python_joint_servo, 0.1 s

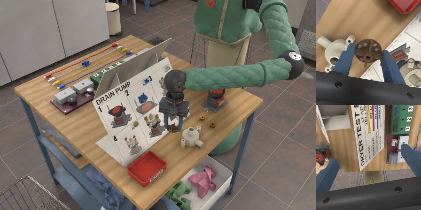R joints 101 34 -70 97 -77 115 -113, 750 -117 469, 0 0 -100, 0 -100 0, 110. L joints 80 34 -77 77 74 -92 58, 968 223 116, 11 5 -99, 29 -96 -2, 46. Torso joints 696. Base. Camera 1681 646 948, -62 -43 -65, -57 82 0
right.servo_j([1.764, 0.597, -1.216, 1.690, -1.348, 2.003, -1.972])
right.gripper.move(0.110)
left.servo_j([1.403, 0.591, -1.351, 1.338, 1.283, -1.601, 1.009])
left.gripper.move(0.046)
torso.move(0.696)
base.move(0.000, 0.000, 0.000)

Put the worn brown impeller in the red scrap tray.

right.servo_j([1.762, 0.598, -1.216, 1.692, -1.349, 2.001, -1.972])
left.servo_j([1.413, 0.505, -1.368, 1.143, 1.261, -1.501, 0.710])
left.gripper.move(0.036)
torso.move(0.698)
